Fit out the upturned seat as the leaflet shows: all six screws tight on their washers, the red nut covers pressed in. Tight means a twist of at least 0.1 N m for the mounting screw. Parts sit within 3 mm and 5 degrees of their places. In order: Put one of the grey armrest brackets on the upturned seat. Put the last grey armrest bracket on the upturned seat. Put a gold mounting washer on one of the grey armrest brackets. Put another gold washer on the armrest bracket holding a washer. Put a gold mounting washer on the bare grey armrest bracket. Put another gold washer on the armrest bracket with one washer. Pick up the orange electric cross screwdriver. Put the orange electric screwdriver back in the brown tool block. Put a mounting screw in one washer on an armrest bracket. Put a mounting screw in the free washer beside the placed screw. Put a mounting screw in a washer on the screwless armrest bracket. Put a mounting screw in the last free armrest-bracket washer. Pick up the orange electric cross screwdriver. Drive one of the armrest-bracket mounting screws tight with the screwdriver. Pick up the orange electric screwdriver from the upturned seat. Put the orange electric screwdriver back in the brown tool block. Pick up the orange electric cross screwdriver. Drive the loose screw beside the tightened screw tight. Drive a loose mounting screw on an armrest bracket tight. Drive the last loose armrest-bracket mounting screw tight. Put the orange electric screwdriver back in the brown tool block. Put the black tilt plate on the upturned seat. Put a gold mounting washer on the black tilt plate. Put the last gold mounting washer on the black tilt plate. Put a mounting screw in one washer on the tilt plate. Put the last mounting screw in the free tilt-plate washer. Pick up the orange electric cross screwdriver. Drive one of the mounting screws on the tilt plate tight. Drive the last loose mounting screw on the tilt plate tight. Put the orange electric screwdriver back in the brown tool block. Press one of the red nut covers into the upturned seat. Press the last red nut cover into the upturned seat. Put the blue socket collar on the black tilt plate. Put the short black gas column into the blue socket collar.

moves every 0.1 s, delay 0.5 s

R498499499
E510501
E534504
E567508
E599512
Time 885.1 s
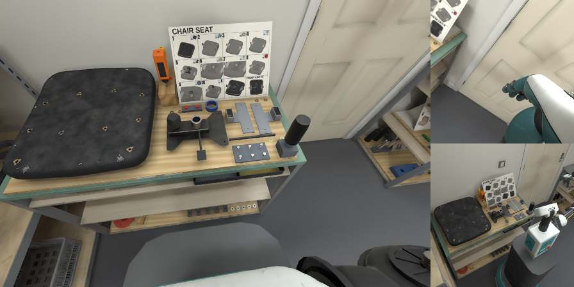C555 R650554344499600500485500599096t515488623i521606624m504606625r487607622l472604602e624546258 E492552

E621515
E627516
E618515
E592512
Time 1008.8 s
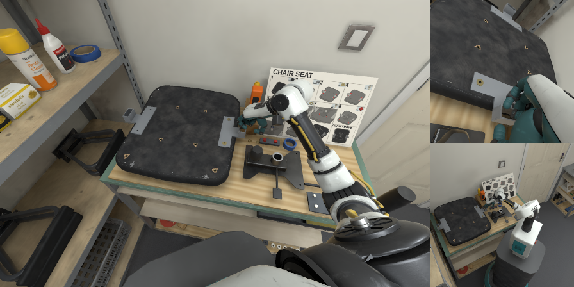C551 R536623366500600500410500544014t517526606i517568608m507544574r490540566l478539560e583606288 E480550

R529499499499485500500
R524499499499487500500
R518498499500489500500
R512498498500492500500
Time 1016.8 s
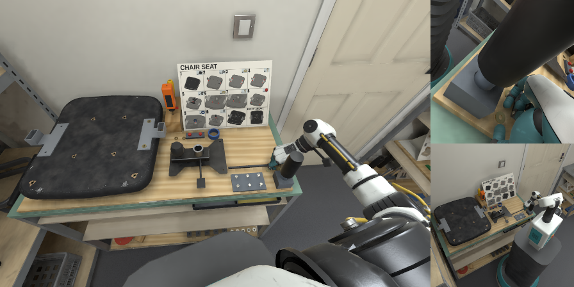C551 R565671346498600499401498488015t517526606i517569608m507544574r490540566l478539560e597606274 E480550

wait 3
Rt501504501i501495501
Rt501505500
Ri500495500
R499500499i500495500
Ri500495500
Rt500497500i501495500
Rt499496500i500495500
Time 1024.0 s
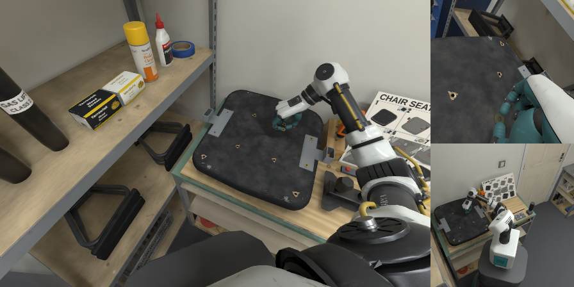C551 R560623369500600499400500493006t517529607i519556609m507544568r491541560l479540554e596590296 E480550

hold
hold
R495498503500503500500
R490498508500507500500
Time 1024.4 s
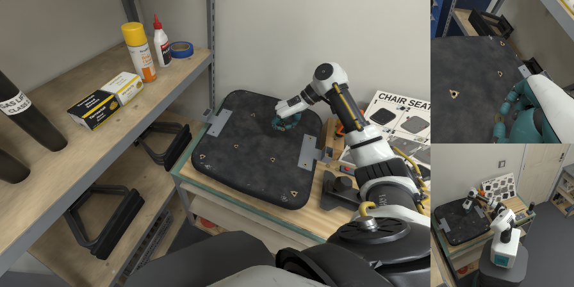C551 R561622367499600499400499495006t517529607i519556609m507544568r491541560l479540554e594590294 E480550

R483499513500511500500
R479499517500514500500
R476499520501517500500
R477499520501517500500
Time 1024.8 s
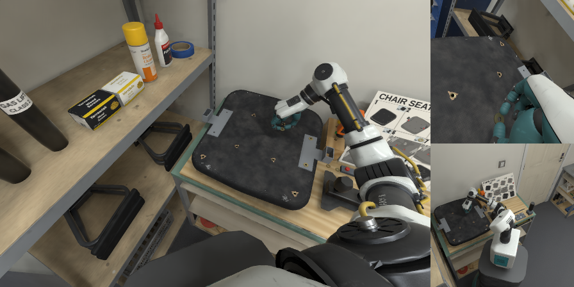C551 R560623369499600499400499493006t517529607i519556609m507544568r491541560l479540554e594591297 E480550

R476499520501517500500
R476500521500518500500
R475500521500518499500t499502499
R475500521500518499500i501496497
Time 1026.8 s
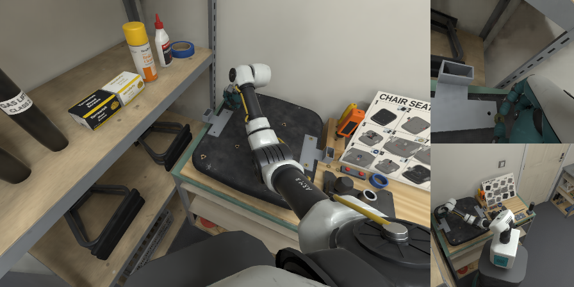C551 R516633412499600499442500581006t517529607i519556609m507545565r490542558l478541552e536599316 E480550

hold
hold
hold
R500498497
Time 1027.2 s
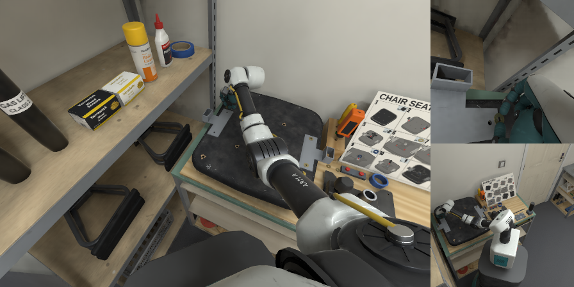C551 R513636415500600500442500581006t517529607i519556609m507545565r490542558l478541552e533597317 E480550

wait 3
R499498499
R499500500
R499502500
R499504499
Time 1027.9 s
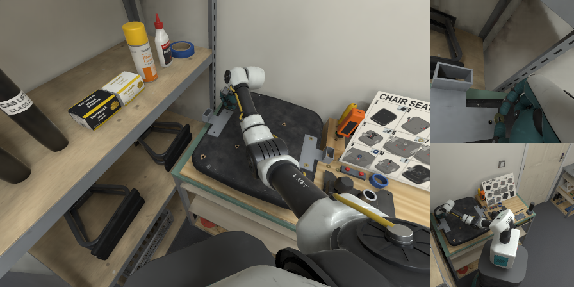C551 R513636415500600500442500581006t517529607i519556609m507545565r490542558l478541552e533597317 E480550

R499504499
R500505500
R500504500
R500504499
R500504499
R500504499
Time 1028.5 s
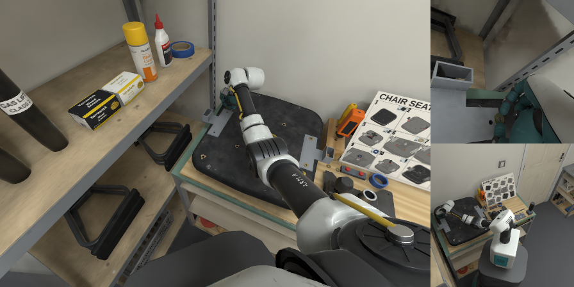C551 R513637416500600500442500581006t517529607i519556609m507545565r490542558l478541552e533597317 E480550

R499503499
R499504499
R499504498
R500502498
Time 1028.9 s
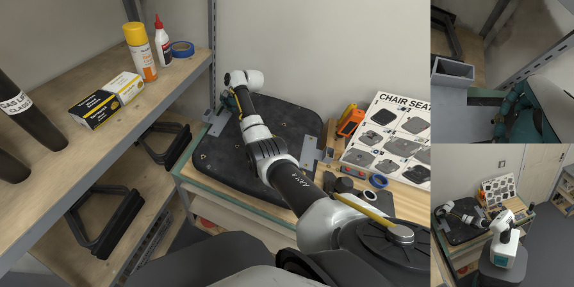C551 R513640416499600500442500581006t517529607i519556609m507545565r490542558l478541552e532597317 E480550

hold
hold
R499498499
Rt500503497i500496498
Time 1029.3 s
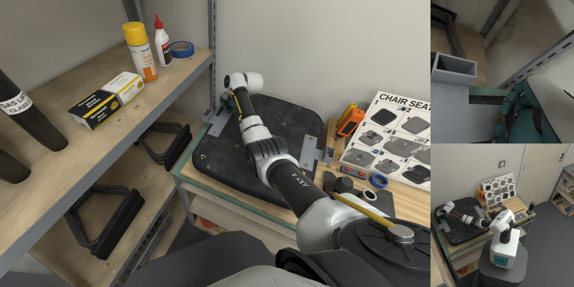C551 R513642416500600500442500581006t517529607i519556609m507545565r490542558l478541552e532596317 E480550

hold
hold
hold
R500499498t500500499
Rm500499501r500499501l500500501
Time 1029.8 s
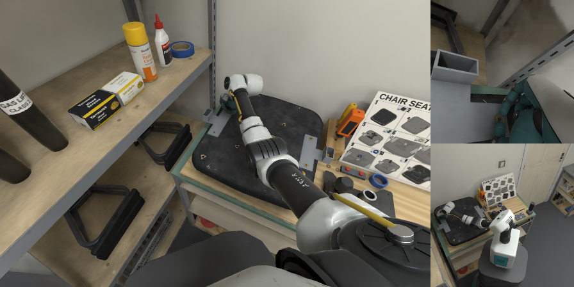C551 R513643416500600500442500581006t517529607i519556609m507545565r490542558l478541552e532597317 E480550

Rm500499502r500499502l500499502
R499499499
Rm500500502
hold
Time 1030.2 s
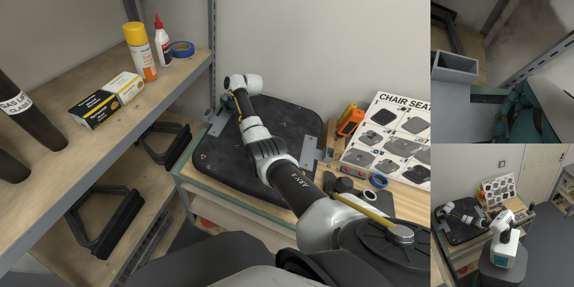C551 R513643416500600500442500581005t517530606i518557609m507545565r490542558l478541552e532596317 E480550

R500499498
hold
hold
hold
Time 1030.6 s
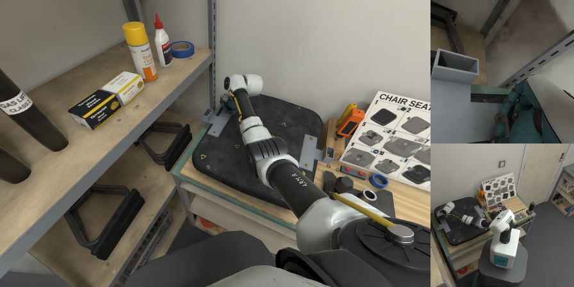C551 R513644416500600500442500581006t517529606i518556609m507544566r490541559l478540554e532597317 E480550

hold
hold
hold
hold
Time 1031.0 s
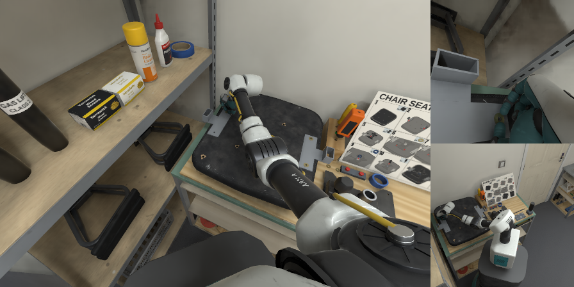C551 R513644416499600500442500581006t517529606i518556609m507544567r490541560l478540554e532597317 E480550

hold
Rt499501499
Rt499502499
Ri501495498m500500499r500500499l501500499
hold
Rt500503498m500500498r500501498l500501499
Ri501495497l500501499
Rm500501498
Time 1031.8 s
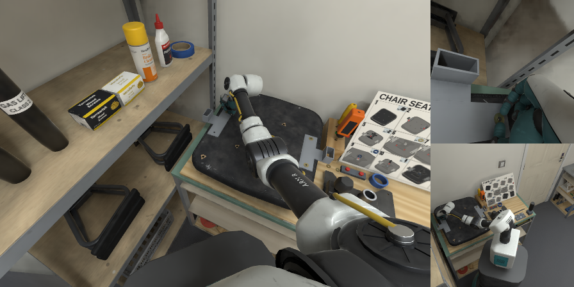C551 R513644416499600500442500581006t517529606i519556608m507544567r490541560l478540554e532597317 E480550

hold
hold
hold
R499498498
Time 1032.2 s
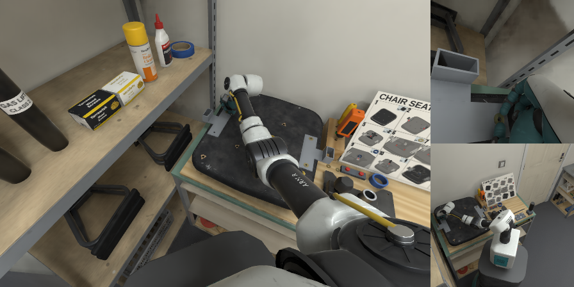C551 R513644416499600500442500581006t517529607i519556609m507544566r490542559l479540553e532597317 E480550

hold
hold
hold
hold
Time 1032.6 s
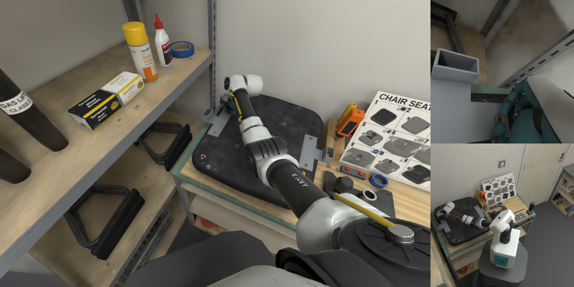C551 R513644416499600500442500581006t517529607i519556608m507545564r490542558l478541553e532597317 E480550

R499498498
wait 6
Rt499501499i500497499
Rt500501500i500499500
Rt500498500i500502500
Rt500495500i500505500
Rt499491500i498513499m500499502r500500502l500500502
Rt500496500i498514499m500499505
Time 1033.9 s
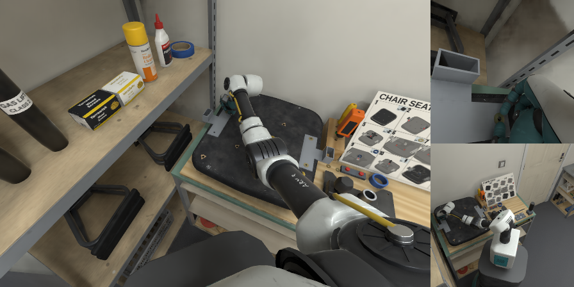C551 R513644416499600500442500581006t517529607i519556608m507545564r490542558l478541553e532597317 E480550

Rt500501500i498512499m499499507r500497504l501497503
Ri500502500m499500506r500498504l501498503
Ri500498500m500500505l500500503
Rm500500503r500500502l500500503
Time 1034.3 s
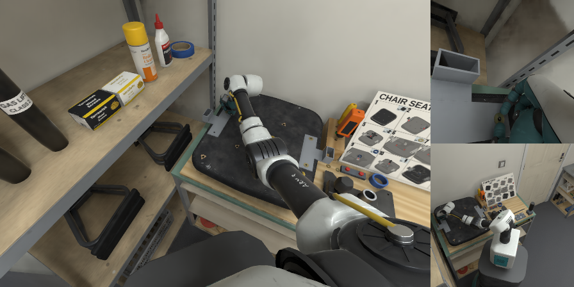C551 R513644416499600500442500581009t517527607i519558608m507545564r490542558l478541553e532597317 E480550

Ri500498500r500500502
Rr500500502
Rt500500499r500500502l500500501
hold
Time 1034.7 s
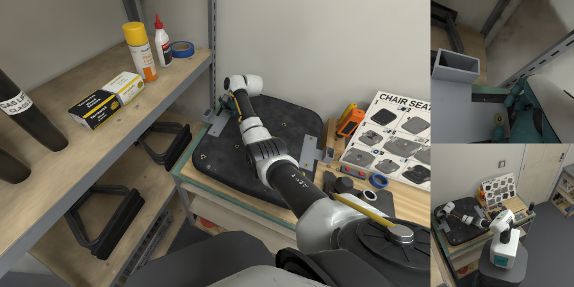C551 R513644416500600500442500581018t517525607i517572607m506544571r490540562l479539556e532597317 E480550

hold
R499494498
R499491498
R499488499
R499486499
R499483499
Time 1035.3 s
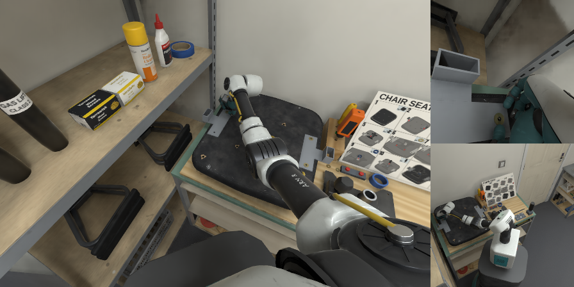C551 R513644416500600500442500581015t517525606i517568608m506544574r490540566l478539559e532597317 E480550

R499484498
R499489499
R500494499
hold
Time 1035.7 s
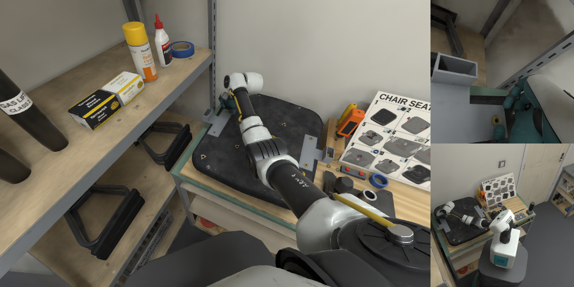C551 R513641416500600500442500581015t517525606i517568608m506544574r490540566l478539559e532597317 E480550

hold
hold
R501491496
R503483492500499500500
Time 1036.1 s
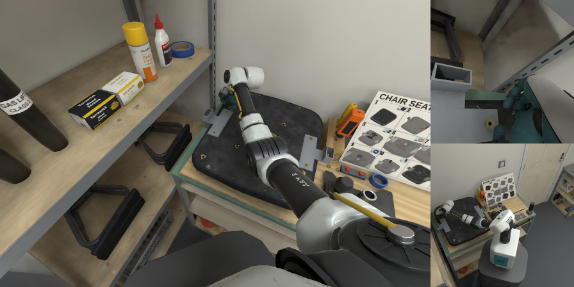C551 R513636416500600500442500581015t517525606i517568608m506544574r490540566l478539559e532596318 E480550

R508475487500497500500
R514472483500495501500
R523475477500491501500
R529482472500488500500
R532490470499487500500
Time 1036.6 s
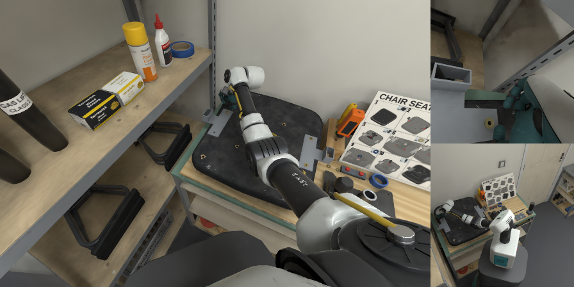C551 R513635416500600500442500581015t517525606i517568608m506544574r490540566l478539559e533596318 E480550

R533495469499486500500
R533498469499486500500
R534498469500486500500
R535498469500485500500
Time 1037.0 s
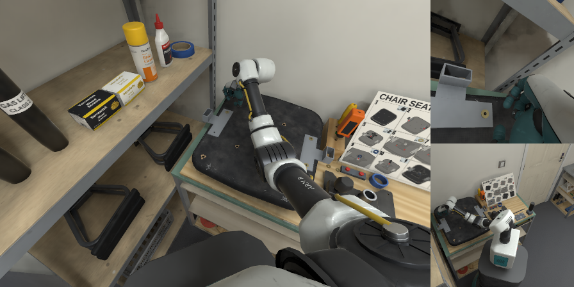C551 R519626410499600501436499577015t517525606i517568608m506544574r490540566l478539559e540600315 E480550

R534499470499485501500
R534499470499486501500
R533498470499486500500
R533498469500486500500
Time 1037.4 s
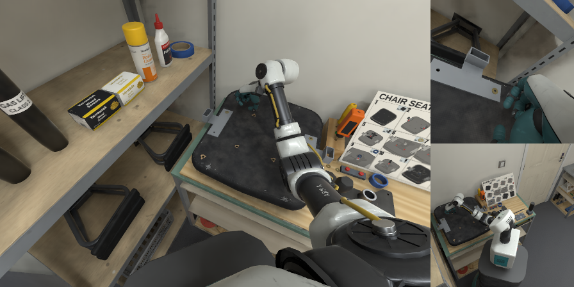C551 R532624398499600500423499564015t517525606i517568608m506544574r490540566l478539559e557604310 E480550

R532498470500486501500
R529498474500488501500
R526498478499489500500
R519498483499492500500
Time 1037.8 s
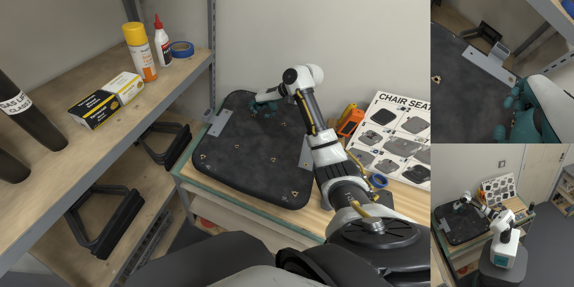C551 R548622384499600500412499548015t517525606i517568608m506544574r490540566l478539559e580600299 E480550

R513498488500494500500
R506498494
R502498497
hold
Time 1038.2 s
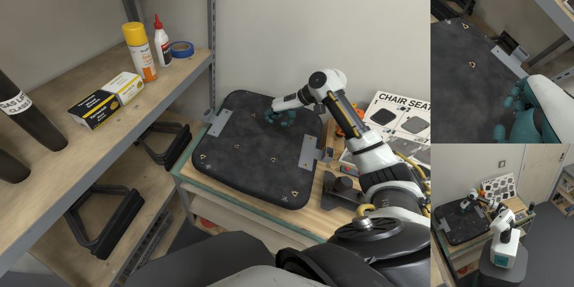C551 R561622372499600500405499531015t517525606i517568608m506544574r490540566l478539559e599589290 E480550

hold
hold
B499499498
B495495492
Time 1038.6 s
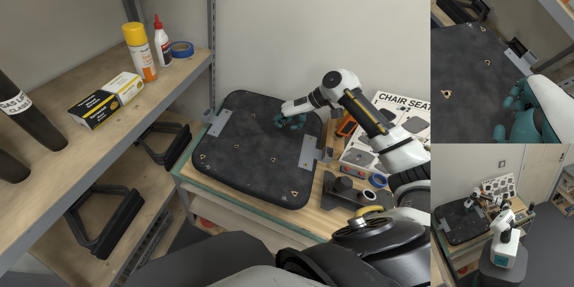C551 R567622367499600500402499522015t517525606i517568608m506544574r490540566l478539559e606581286 E480550

R500498499 B489491485
B484486477
B479482469
B474478463
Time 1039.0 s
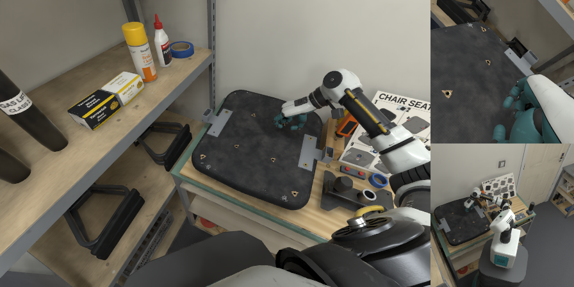C551 R567622367499600500402499522015t517525606i517568608m506544574r490540566l478539559e606580286 E480550

B471476459
B469475456
B468474455
B469474455
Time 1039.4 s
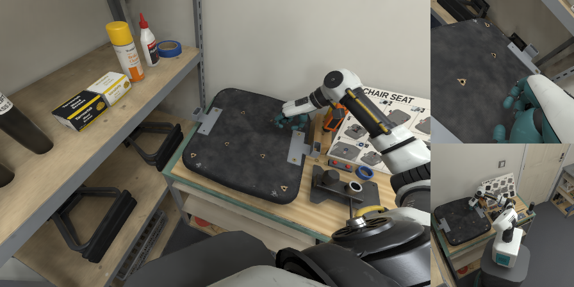C552 R571626366500600500402500522015t517525606i517568608m506544574r490540566l478539559e609584286 E480550

B471475457
B473477460
B476480465
B481484472
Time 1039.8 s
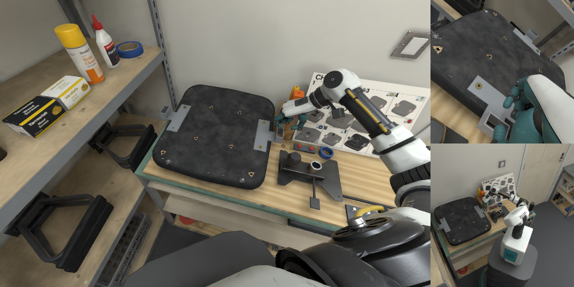C552 R570625366499600500403499523015t517525606i517568608m506544574r490540566l478539559e605583287 E480550

B486488480
B492493488
hold
hold
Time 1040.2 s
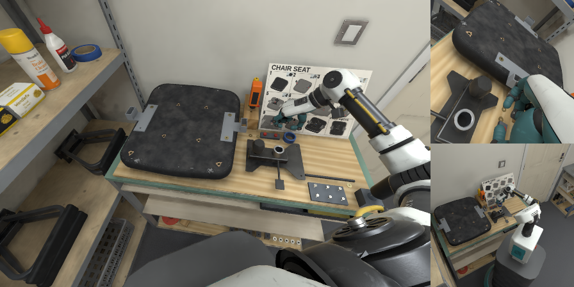C551 R571627367499600500403499523015t517525606i517568608m506544574r490540566l478539559e607585288 E480550

hold
hold
hold
hold
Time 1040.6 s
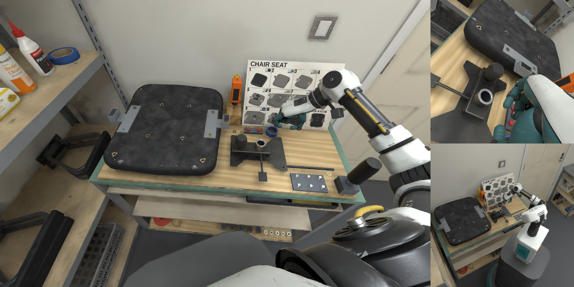C551 R568622367499600500402499521015t517525606i517568608m506544574r490540566l478539559e608581287 E480550

hold
hold
R504500497500499500500
R512502495
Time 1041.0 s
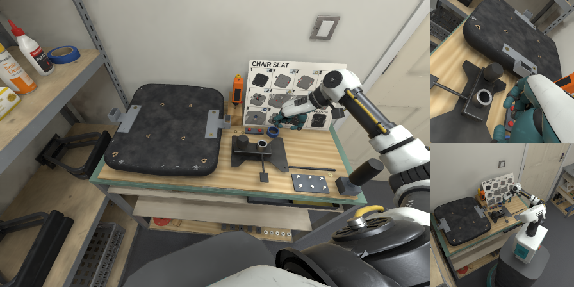C551 R567624370499600500402500521015t517525606i517568608m506544574r490540566l478539559e607582289 E480550

R521504493500498500500
R526505491500497500500
R528507489500496500500
R529508489500496500500
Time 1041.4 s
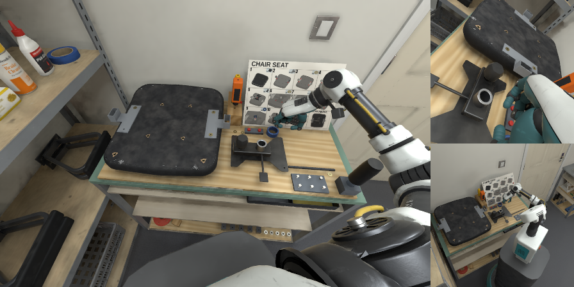C551 R569622367499600500402499521015t517525606i517568608m506544574r490540566l478539559e609581286 E480550

R530508490500496501500
R530508490500497501500
R529508489500497500500
R530507488500496500500
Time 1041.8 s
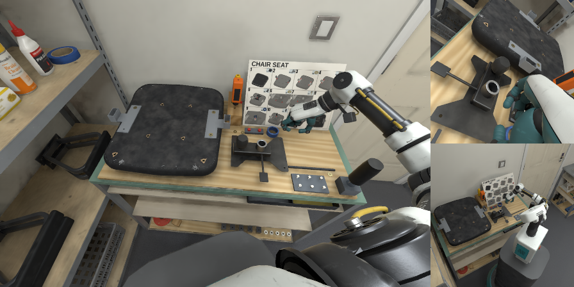C551 R576627367499600500402499518015t517525606i517568608m506544574r490540566l478539559e610576287 E480550

R530507488500496500500
R530508488500496500500
R529508487499496500500
R528508487499496500500
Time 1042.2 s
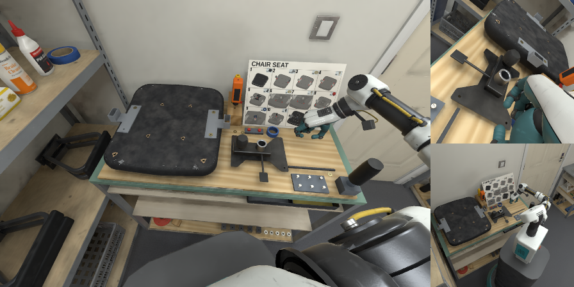C551 R591629360498600500401498512015t517525606i517568608m506544574r490540566l478539559e616567281 E480550

R527510486500497500500
R525513484500497500500
R520517482
R515520481
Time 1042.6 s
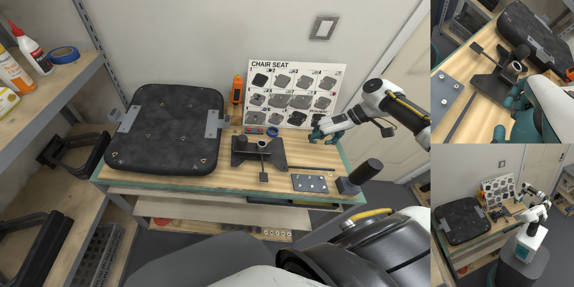C551 R603633356498600500400498507015t517525606i517568608m506544574r490540566l478539559e617565281 E480550

R511522481
R508523482
R504522486
R502521490
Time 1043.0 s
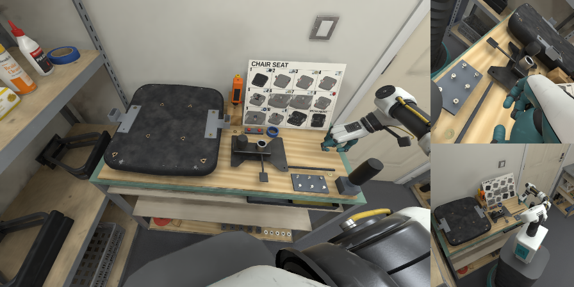C551 R614638351497600500400497502015t517525606i517568608m506544574r490540566l478539559e616568281 E480550

R500516494
R499511496
R499505497
hold
